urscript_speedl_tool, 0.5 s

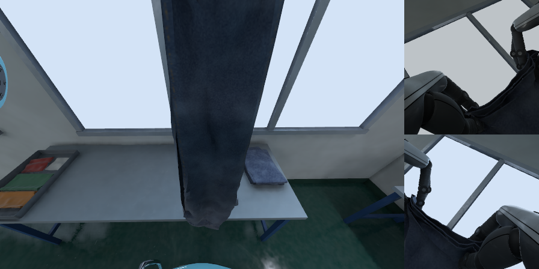R 91 -70 259, -37 69 62, -26 -72 64, 0, tips 13 37 126, 21 50 125, 5 52 126. L -43 -69 260, 36 69 62, -26 72 -65, 0, tips 14 -39 124, 23 -52 126, 3 -48 124. Base. Head 0 40. Camera 959, 0 64 77, 100 0 0

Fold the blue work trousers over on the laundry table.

speedl(in_tool([-0.002, -0.029, 0.029, 0.00, 0.00, 0.00]), a=5) # right
rq_move(255) # right
set_thumb([0.000, 0.000, 0.000]) # right
set_index([0.000, 0.000, 0.000]) # right
set_middle([0.000, 0.000, 0.000]) # right
speedl(in_tool([-0.002, 0.029, 0.028, 0.00, 0.00, 0.00]), a=5) # left
rq_move(255) # left
set_thumb([0.000, 0.000, 0.000]) # left
set_index([0.000, 0.000, 0.000]) # left
set_middle([0.000, 0.000, 0.000]) # left
set_base([0.000, 0.000, 0.000])
set_head([0.00, 0.00])
